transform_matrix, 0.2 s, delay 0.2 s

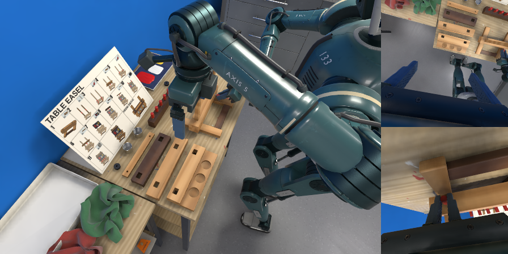R 419 -97 43, 69 1 -72, -2 100 -1, 13. L 375 373 489, 0 0 -100, 0 -100 0, 110. Base. Camera 248 690 921, 21 -53 -82, -92 -39 1
right matrix: -0.720 -0.017 0.694 0.419 -0.017 1.000 0.007 -0.097 -0.694 -0.007 -0.720 0.043; gripper: 0.013
left matrix: 1.000 0.001 0.000 0.375 0.001 -1.000 0.000 0.373 0.000 0.000 -1.000 0.489; gripper: 0.110
base: 0.000 0.000 0.000

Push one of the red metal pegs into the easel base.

right matrix: -0.720 -0.017 0.693 0.424 -0.016 1.000 0.007 -0.096 -0.693 -0.006 -0.721 0.043; gripper: 0.000
